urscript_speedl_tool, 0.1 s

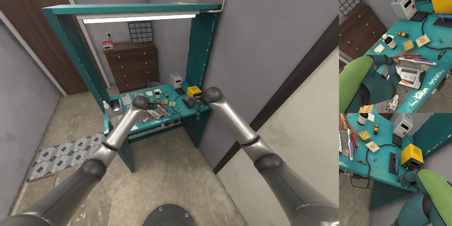R 161 485 488, 0 100 0, -5 0 100, 96, tips 15 -12 123, 21 106 124, 4 106 125, -13 107 122, -28 104 102. L -105 536 536, 9 99 10, 0 10 -99, 0, tips 32 -78 95, 29 -110 121, 6 -40 64, -10 -37 59, -22 -37 55. Camera 693, 0 72 70, 100 0 0

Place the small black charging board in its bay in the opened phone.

speedl(in_tool([0.000, 0.000, 0.000, 0.00, 0.00, 0.00]), a=5) # right
rq_move(0) # right
set_thumb([0.000, 0.000, 0.000]) # right
set_index([0.000, 0.000, 0.000]) # right
set_middle([0.000, 0.000, 0.000]) # right
set_ring([0.000, 0.000, 0.000]) # right
set_little([0.000, 0.000, 0.000]) # right
speedl(in_tool([0.160, -0.076, 0.149, 0.09, 0.08, 0.04]), a=5) # left
rq_move(255) # left
set_thumb([0.000, 0.000, 0.000]) # left
set_index([0.000, 0.000, 0.000]) # left
set_middle([0.000, 0.000, 0.000]) # left
set_ring([0.000, 0.000, 0.000]) # left
set_little([0.000, 0.000, 0.000]) # left
